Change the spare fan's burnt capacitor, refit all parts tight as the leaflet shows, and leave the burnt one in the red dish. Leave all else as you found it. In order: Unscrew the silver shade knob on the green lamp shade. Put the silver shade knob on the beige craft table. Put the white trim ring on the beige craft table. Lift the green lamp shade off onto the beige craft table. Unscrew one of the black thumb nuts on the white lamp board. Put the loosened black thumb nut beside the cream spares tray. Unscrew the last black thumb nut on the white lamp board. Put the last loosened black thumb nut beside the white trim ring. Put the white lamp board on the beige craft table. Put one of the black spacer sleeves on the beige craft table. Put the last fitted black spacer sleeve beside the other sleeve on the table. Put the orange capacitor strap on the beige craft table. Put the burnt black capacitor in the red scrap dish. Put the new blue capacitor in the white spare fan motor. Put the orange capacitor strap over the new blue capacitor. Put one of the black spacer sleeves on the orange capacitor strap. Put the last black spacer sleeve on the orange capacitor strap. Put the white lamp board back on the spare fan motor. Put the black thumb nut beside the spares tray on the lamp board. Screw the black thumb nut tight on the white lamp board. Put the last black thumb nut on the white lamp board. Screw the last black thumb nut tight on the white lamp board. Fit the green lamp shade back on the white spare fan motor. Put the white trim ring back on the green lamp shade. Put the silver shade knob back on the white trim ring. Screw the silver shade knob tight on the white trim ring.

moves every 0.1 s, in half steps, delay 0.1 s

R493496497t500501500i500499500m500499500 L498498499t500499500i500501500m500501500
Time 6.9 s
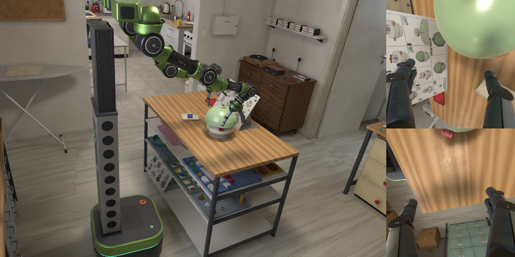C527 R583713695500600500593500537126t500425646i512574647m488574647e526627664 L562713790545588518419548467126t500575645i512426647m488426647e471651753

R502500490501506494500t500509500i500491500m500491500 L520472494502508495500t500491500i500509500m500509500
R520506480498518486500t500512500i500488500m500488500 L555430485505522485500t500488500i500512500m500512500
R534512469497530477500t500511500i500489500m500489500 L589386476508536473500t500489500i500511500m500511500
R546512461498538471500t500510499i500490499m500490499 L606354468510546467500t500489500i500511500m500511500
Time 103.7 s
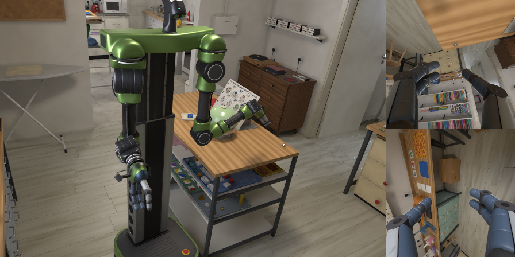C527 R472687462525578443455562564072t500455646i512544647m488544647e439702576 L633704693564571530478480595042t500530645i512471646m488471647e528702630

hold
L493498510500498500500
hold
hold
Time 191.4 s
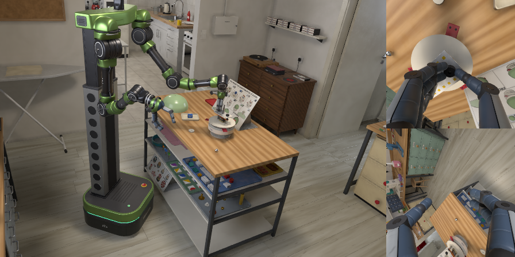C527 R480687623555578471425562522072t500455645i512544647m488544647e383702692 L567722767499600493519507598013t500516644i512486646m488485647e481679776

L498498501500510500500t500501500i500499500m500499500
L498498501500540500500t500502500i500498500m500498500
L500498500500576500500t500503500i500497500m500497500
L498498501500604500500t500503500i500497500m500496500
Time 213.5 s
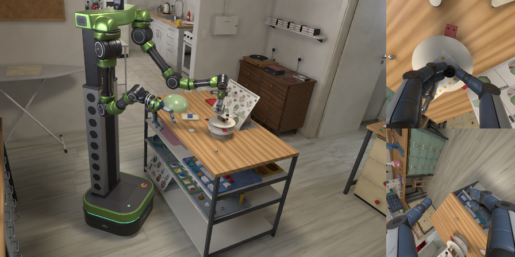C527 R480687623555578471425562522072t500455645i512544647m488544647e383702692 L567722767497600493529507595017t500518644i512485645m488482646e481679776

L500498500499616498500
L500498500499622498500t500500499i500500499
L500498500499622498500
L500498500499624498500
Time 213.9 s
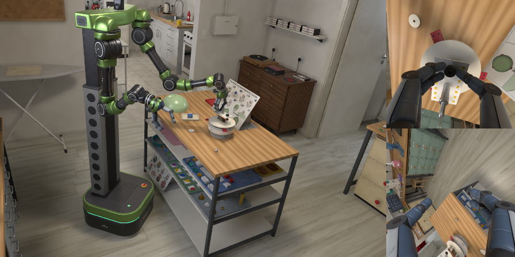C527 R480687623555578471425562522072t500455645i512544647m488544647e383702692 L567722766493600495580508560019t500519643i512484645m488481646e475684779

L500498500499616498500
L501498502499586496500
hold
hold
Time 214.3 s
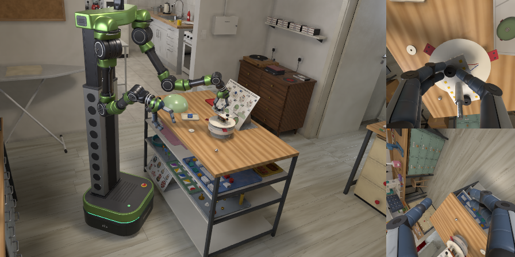C527 R480687623555578471425562522072t500455645i512544647m488544647e383702692 L567722766492600500599508507019t500519643i512483645m488481646e472687782

Lt500499500
L498500501500502500500
hold
hold
L496498501t500501502i500500502m500503500
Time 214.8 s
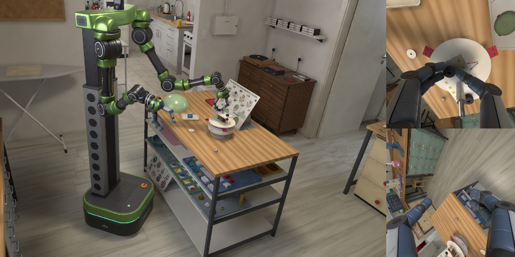C527 R480687623555578471425562522072t500455645i512544647m488544647e383702692 L567722766493600500600507501018t500518643i512483645m488481646e471687783

L496498499500498500500m500504500
L496498499500496500500t500500502i500501501
Lt500498501i500503500m500499500
L498498501500496500500t500501500i500499500m500501500
L499500502500488500500t500492497i500506498m500508498
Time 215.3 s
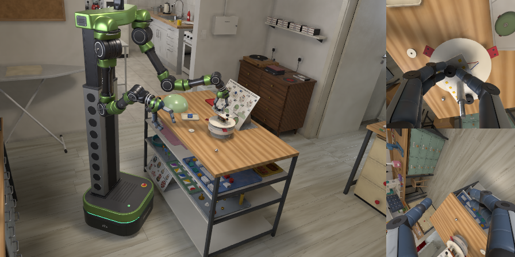C527 R480687623555578471425562522072t500455645i512544647m488544647e383702692 L567722766493600500600507503018t500518645i512484646m488482646e471687783

L497500503500448500500t500487494i500509496m500511496
L497500503501402502500t500489496i500509497
L497498503501364502500t500488495i500508497m500511496
L497498503500346500500t500486494i500509497m500512496
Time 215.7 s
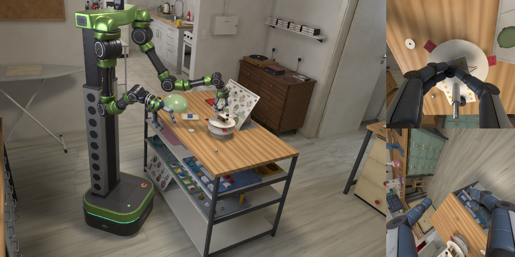C527 R480687623555578471425562522072t500455645i512544647m488544647e383702692 L567722766492600497594508533014t500517644i512487645m488485646e472687782

L496498501502338499500t500483493i500511496m500513495
L496496501504344499500t500482492i500513495m500515494
L496496501504384499500t500480490i500514494m500517493
Lt500479490i500515494
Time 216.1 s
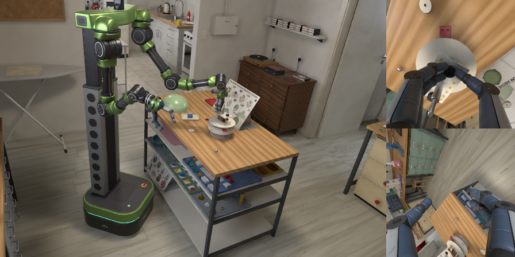C527 R480687623555578471425562522072t500455645i512544647m488544647e383702692 L567722767497600492538509592012t500516644i512487645m488485646e478681778

Lt500480491
hold
Lt500483493i500513495m500516494
Lt500487495i500509497m500512496
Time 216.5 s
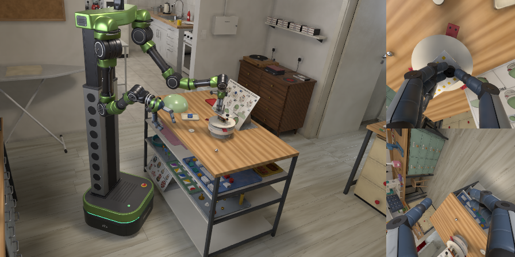C527 R480687623555578471425562522072t500455645i512544647m488544647e383702692 L567722767499600493520508598012t500516644i512487645m488485646e481679776

Lt500490497i500507498m500509497
Lt500496499i500503499m500503499
L501498502500508500500t500500499i500499500m500499500
L501498502500540500500t500501500i500498500m500498500
L501498502500576500500t500502500i500497500m500497500
L500498500500604500500t500502500
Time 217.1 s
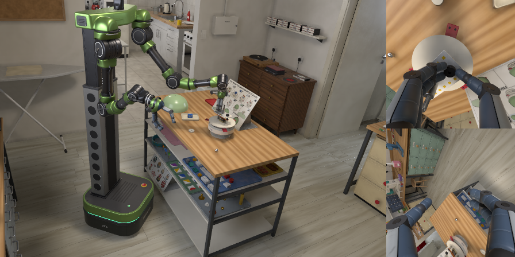C527 R480687623555578471425562522072t500455645i512544647m488544647e383702692 L567722767498600493525508597016t500518644i512485646m488483646e481679776

L498498501499616498500i500499499
L498498501499622498500
L498498501499622498500t500499500i500498500m500498500
L500498500499622498500t500501500
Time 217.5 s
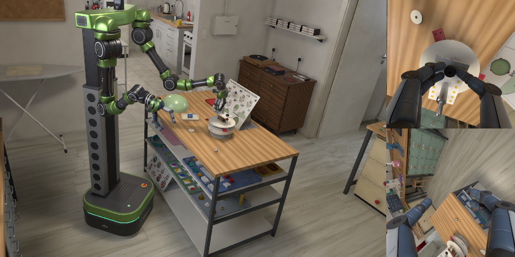C527 R480687623555578471425562522072t500455645i512544647m488544647e383702692 L567722766494600494574509566020t500520644i512483645m488481646e475684779

L500498500499616496500
L500498500499586496500
hold
Lt500501501i500498501m500499500
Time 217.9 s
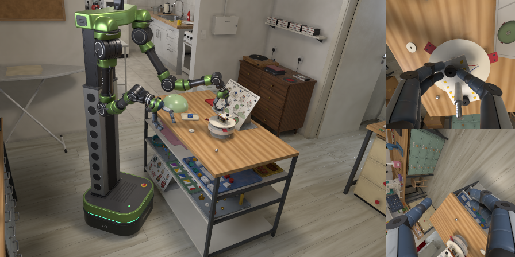C527 R480687623555578471425562522072t500455645i512544647m488544647e383702692 L567722766492600499599508510023t500520644i512481646m488480646e472687782

hold
L498500501500502500500t500502501i500498501
hold
Li500499500
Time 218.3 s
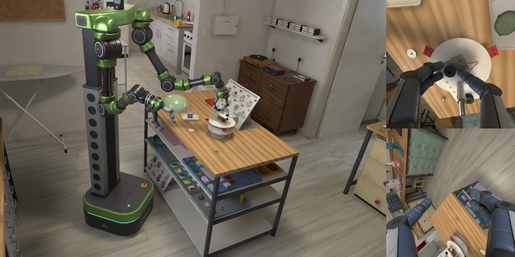C527 R480687623555578471425562522072t500455645i512544647m488544647e383702692 L567722766493600499600507502025t500522645i512479647m488479646e471687783

Lt500497500i500504500m500504500
Lt500496500i500505500
L496498501500498500500t500496500i500505500m500504500
L496498501500496500500t500496500i500504500m500504500
Lt500497499i500503499m500503499
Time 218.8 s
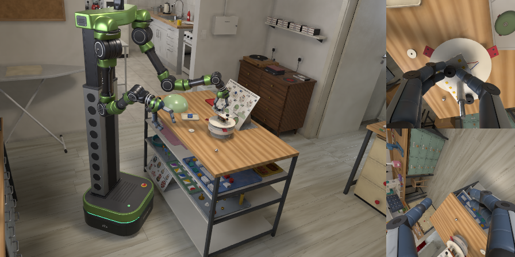C527 R480687623555578471425562522072t500455645i512544647m488544647e383702692 L567722766493600500600507502018t500519645i512484647m488482646e471687783

L498500501500496500500t500488495i500509496m500510496
L498500501500488500500t500479490i500515493m500516493
L496498501500448500500i500515494m500516494
L497498503500402500500t500480491m500516494
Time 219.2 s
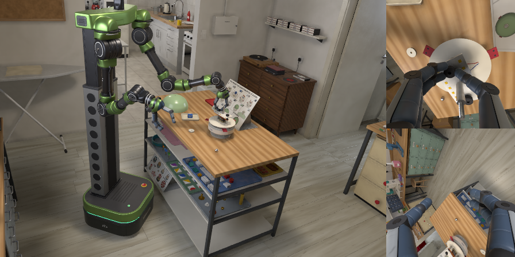C527 R480687623555578471425562522072t500455645i512544647m488544647e383702692 L567722766493600499600507506013t500516644i512487645m488484646e471687783

L494496502500364500500t500480491m500517494
L494496502502346499500
L496496501502338499500m500516494
L496496501504344499500
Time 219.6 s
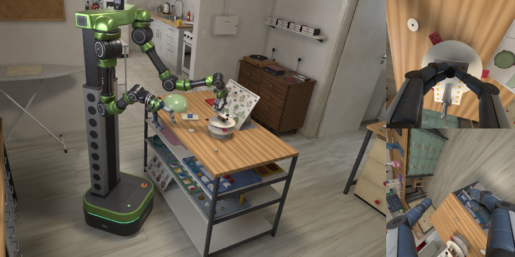C527 R480687623555578471425562522072t500455645i512544647m488544647e383702692 L567722767494600494573509568012t500516644i512488645m488485646e474685780

L499496502504384499500t500482492i500512495m500515494
hold
Lt500483493i500511496
Lm500514494
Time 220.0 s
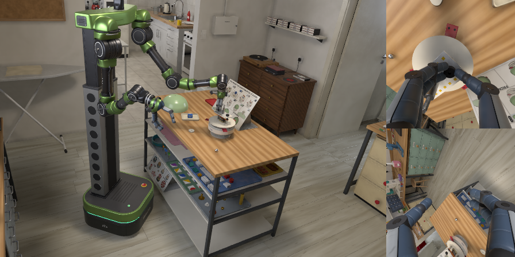C527 R480687623555578471425562522072t500455645i512544647m488544647e383702692 L566722767498600493522508597012t500516644i512488645m488485646e480679776

L501496502500496500500
hold
hold
L500498500500502500500t500488495i500509497m500511496
L500498500500510500500t500496499i500503499m500504499
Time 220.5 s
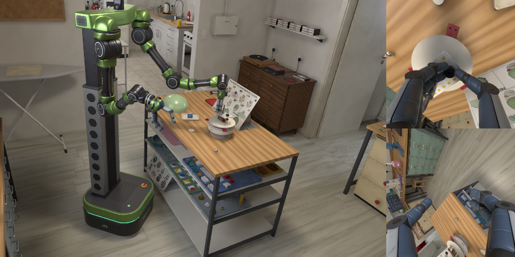C527 R480687623555578471425562522072t500455645i512544647m488544647e383702692 L566722767498600493519507598012t500515644i512487646m488484646e481679776

L500498500500540500500t500501500i500499500m500499500
L502498501500576500500t500502500i500498500m500498500
L502498501500604500500t500503500i500497500m500497500
L500498500499616498500i500497500m500497500
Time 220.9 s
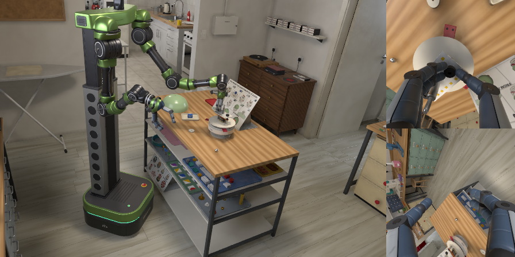C527 R480687623555578471425562522072t500455645i512544647m488544647e383702692 L567722767497600493535508593017t500518645i512485646m488483646e480680777

L500498500499620498500
L498498501499622498500t500500499
L500498500499624498500t500501500i500497500m500498500
L500498500499618496500t500502501i500497500
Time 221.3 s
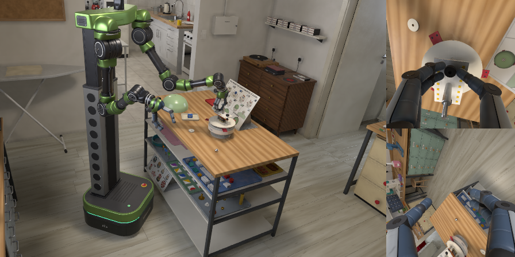C527 R480687623555578471425562522072t500455645i512544647m488544647e383702692 L567722766492600496584509553021t500520644i512482646m488480646e474685780

L500498500499586496500
Li500498500
Lt500501500
Lt500501500
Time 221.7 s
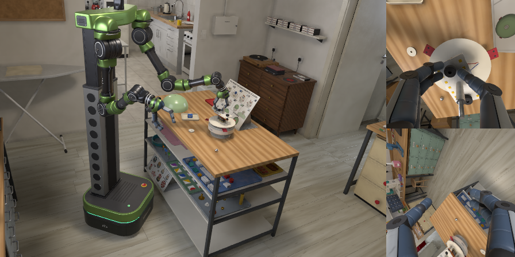C527 R480687623555578471425562522072t500455645i512544647m488544647e383702692 L567722766493600500600507504025t500522645i512479646m488479646e471687782

hold
hold
Lt500496500i500503500m500503500
L497498503500498500500i500504500m500504500
Lt500496500m500504500
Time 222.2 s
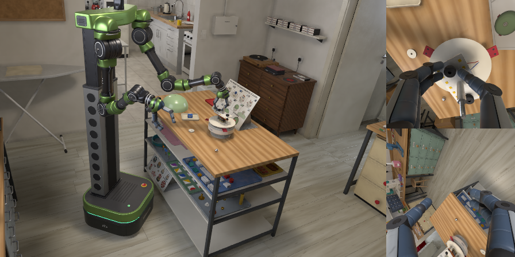C527 R480687623555578471425562522072t500455645i512544647m488544647e383702692 L567722766493600500600507502024t500521645i512480646m488480646e471687783

L499498502500496500500t500496500i500504500m500504500
L498498501500496500500i500501500m500502500
L498498501500488500500t500487494i500509496m500510496
L496498501500448500500t500477488i500517493m500518492
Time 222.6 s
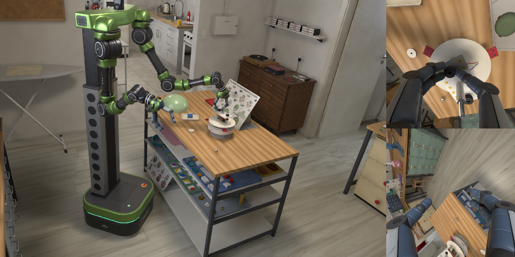C527 R480687623555578471425562522072t500455645i512544647m488544647e383702692 L567722766493600499600507504017t500518646i512484646m488483647e471687783

L497498503501402502500t500477488i500517493m500519492
L494498502500364500500
L494496502502346499500i500513495m500519492
L496496501502338499500t500479490
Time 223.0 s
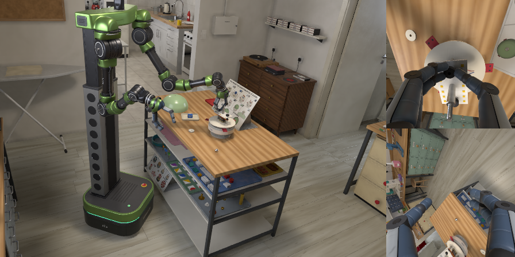C527 R480687623555578471425562522072t500455645i512544647m488544647e383702692 L567722767493600495586509551012t500515644i512488644m488484646e473686781

L496496501504344499500
L498496501504384499500
L498496501504432499500
Lt500480490i500512495
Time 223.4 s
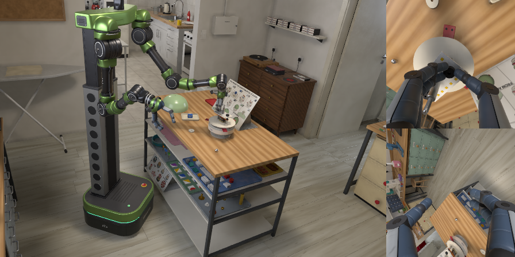C527 R480687623555578471425562522072t500455645i512544647m488544647e383702692 L566722767498600492527508596012t500515644i512488645m488484646e480680777

hold
Lt500482492i500510496m500516493
Li500511496m500517493
Lt500485494i500509497m500514495
L501496502500502500500t500495498i500503499m500505499
L501496502500510500500t500501500i500499500m500499500
